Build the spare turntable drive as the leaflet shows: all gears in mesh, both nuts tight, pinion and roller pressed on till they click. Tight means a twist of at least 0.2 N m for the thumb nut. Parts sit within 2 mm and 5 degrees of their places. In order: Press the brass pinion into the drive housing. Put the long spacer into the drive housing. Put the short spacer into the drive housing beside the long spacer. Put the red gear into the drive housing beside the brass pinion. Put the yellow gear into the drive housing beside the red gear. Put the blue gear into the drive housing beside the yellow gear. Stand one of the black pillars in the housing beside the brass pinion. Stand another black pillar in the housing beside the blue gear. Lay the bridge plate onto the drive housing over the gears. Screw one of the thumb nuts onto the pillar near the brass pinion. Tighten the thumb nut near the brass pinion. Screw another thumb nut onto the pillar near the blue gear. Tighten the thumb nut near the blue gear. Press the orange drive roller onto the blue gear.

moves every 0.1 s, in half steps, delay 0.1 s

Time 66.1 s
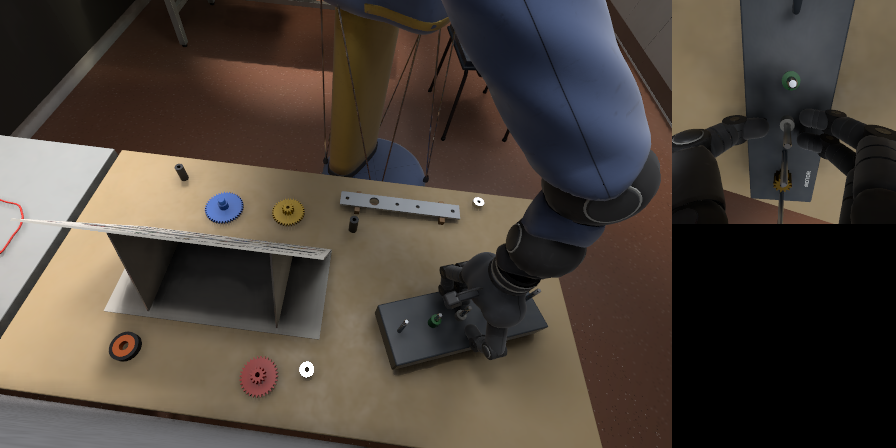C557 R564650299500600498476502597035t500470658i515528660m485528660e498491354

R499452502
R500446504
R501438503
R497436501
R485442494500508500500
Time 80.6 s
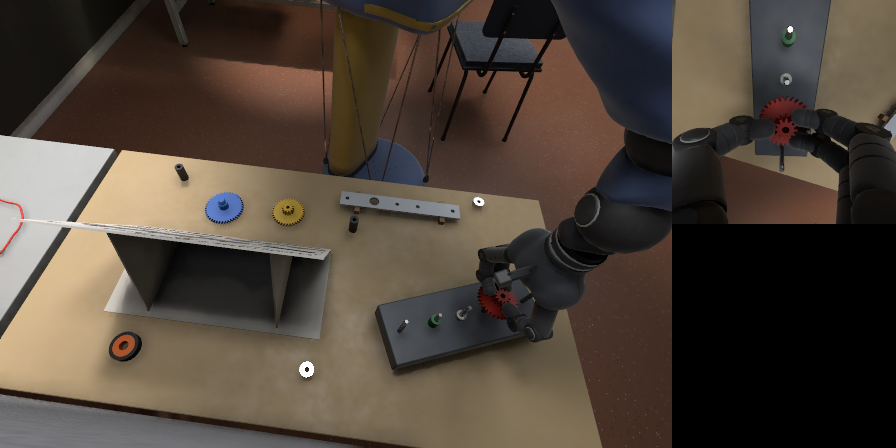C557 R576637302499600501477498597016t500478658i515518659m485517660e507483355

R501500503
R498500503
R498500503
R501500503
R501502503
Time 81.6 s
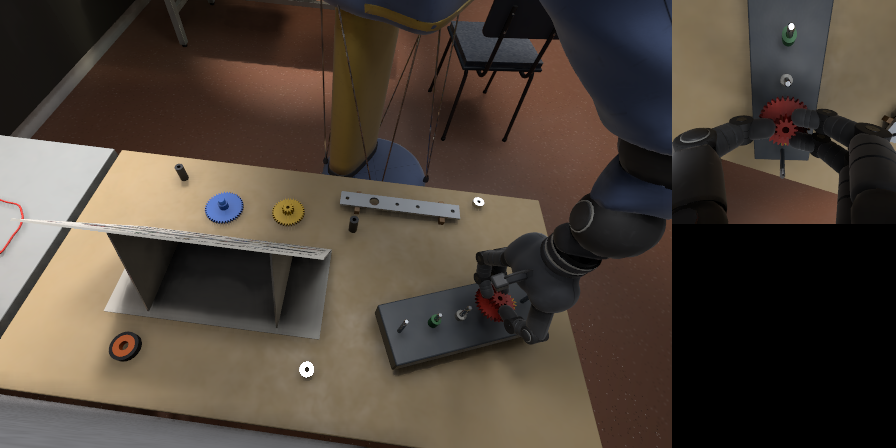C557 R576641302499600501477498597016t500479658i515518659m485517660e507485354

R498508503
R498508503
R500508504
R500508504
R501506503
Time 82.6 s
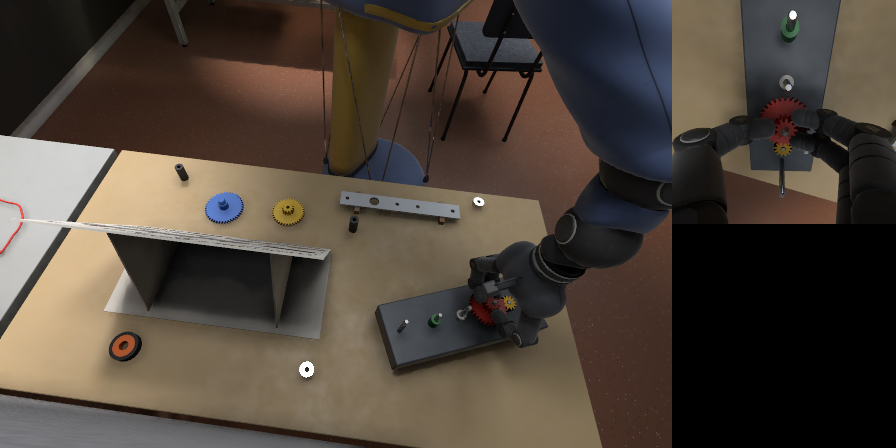C557 R576647302499600502477498597016t500478658i515517659m485517660e509488352

R499506502
R498508503
R500508504
R501504503
R501500503
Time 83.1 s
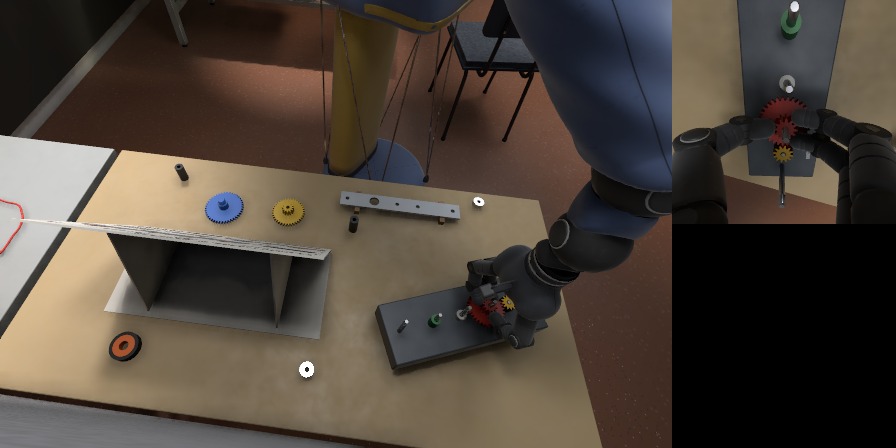C557 R576650302499600502477498597016t500478658i515517659m485517660e509490351

R500498504
R500498504
R501500503
hold
hold
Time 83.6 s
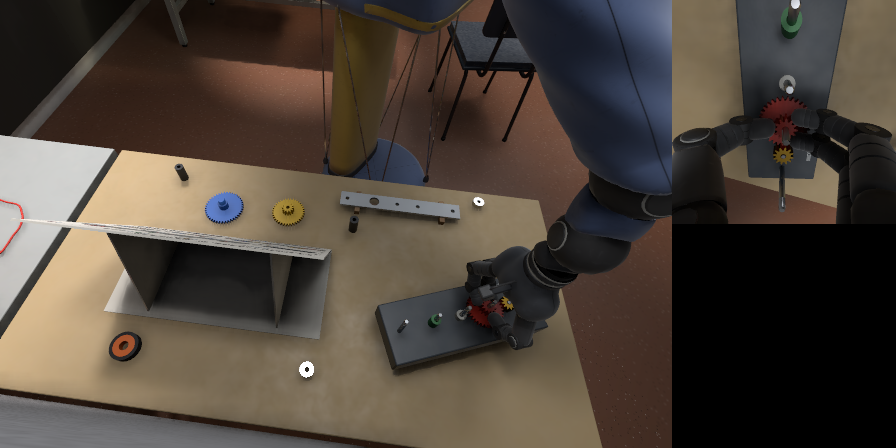C557 R576650302499600502477498597016t500478658i515517659m485517660e510490351

hold
Rt500502499i500497499m500497499
Rt500501500i500499500m500499500
Rt500498500i500502500m500502500
Rt500497500i500503500m500503500
R499498502t500496500i500504500m500504500
Rt500492502i500509500m500510500
Rt500495500i500510500
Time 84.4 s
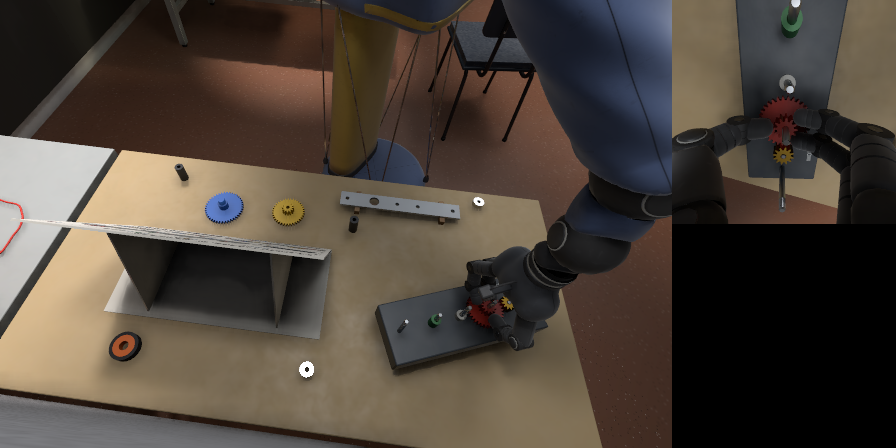C557 R576651302499600501477498597024t500474658i515521660m485520660e510491351

Ri500507500
Rt500498500i500503500
Rt500499500
hold
Rt500501500
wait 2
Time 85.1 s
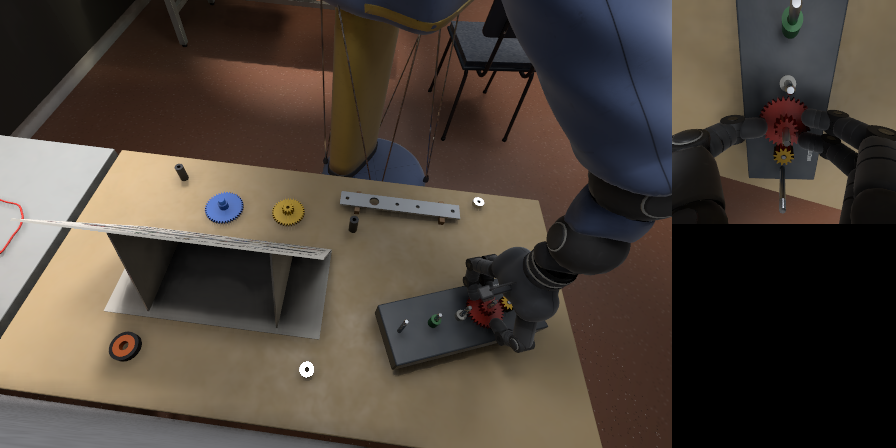C557 R576651302499600501477498597036t500470659i515529660m485528660e510491351

R501484503
R501468503
R500452504
R497442505
R496428507
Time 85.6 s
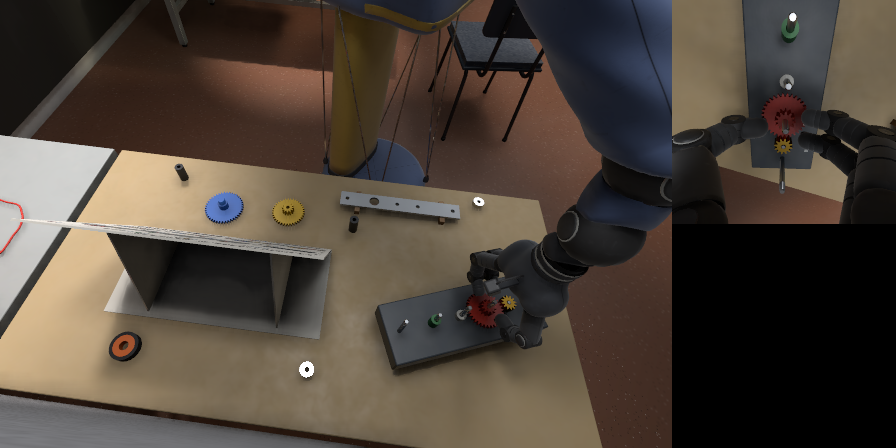C557 R576640302499600501477499597036t500470659i515529660m485528660e507486354

R488424512e485460521
R470442531e487444530
R447464555e471452534
R435482568502502501500e443474534
R429492574500504500500e431490534
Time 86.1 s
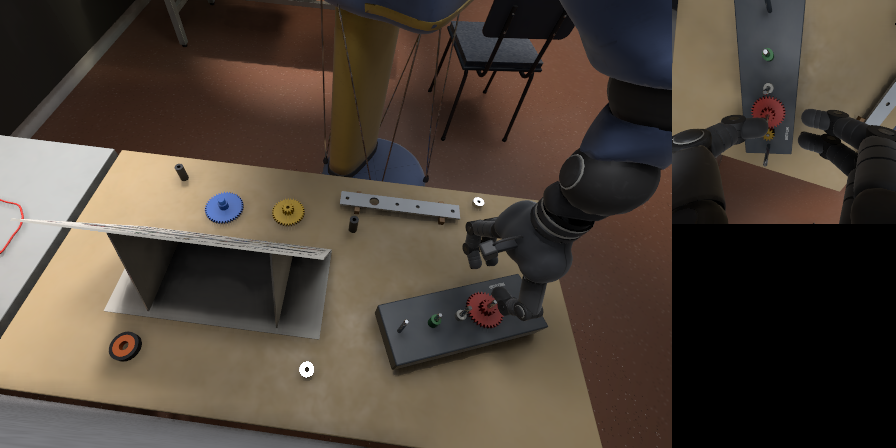C557 R564629314499600501478499598036t500470659i515529660m485528660e496473363

R431498575500506500500e436492534
R434500577502506501500e442488536
R432500576502506501500e448484537
R429500574502504501500e453480540
R427502573500504500500e458478540
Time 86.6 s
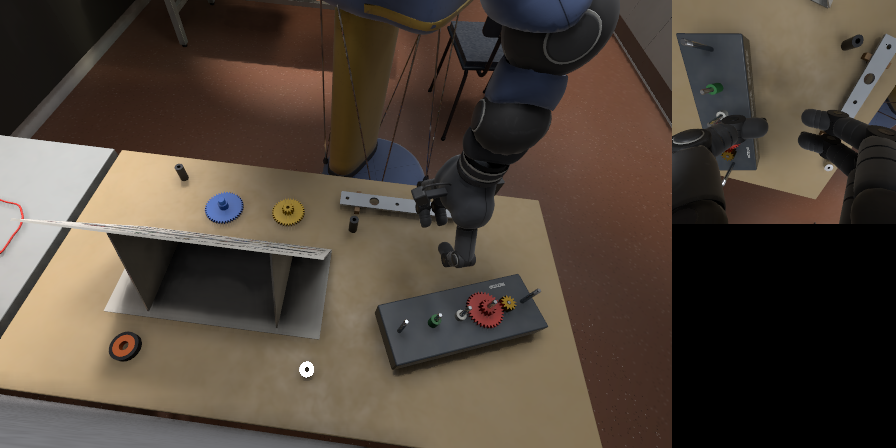C557 R547630332500600501483499598036t500470659i515529660m485528660e480467375

R426504571500506500500e462476541
R423506564502506501500
R417506558502506501500
R412508551500506500500
R411510545500504500500
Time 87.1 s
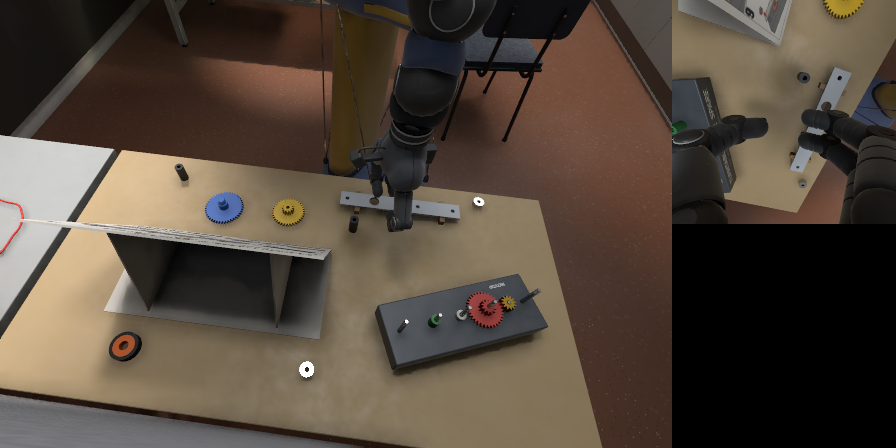C557 R523633349500600500489500599036t500470659i515529660m485528660e470459388

R407510541500504500500
R404510537500506500500
R405512532500506500500
R405514528500506500500
R403516527499506502500
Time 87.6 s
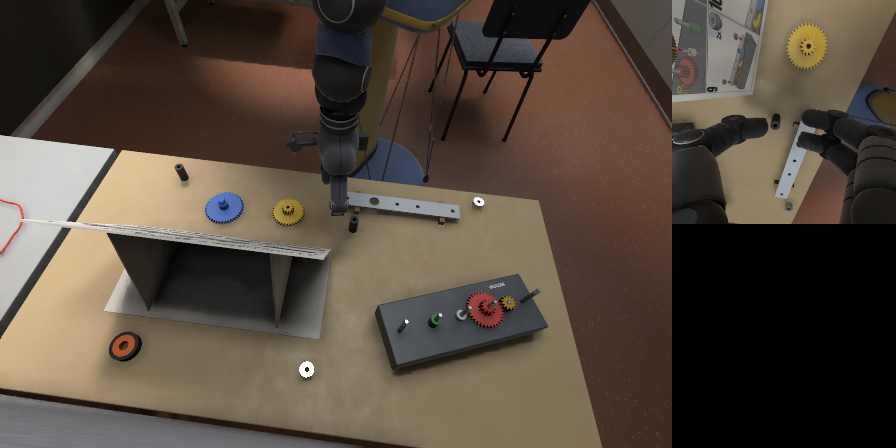C557 R500637357501600500493500600036t500470659i515529660m485528660e462455400

R406518526499506502500
R419528524
R433538519500502500500
R456548512
R480550507
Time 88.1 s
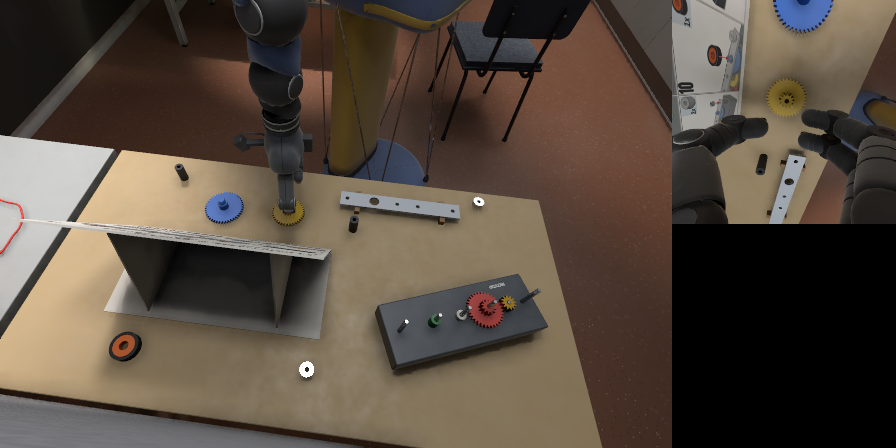C557 R480646362501600500496500600036t500470659i515529660m485528660e457458401

R494544503
R500530500
R502514501
hold
R501498503
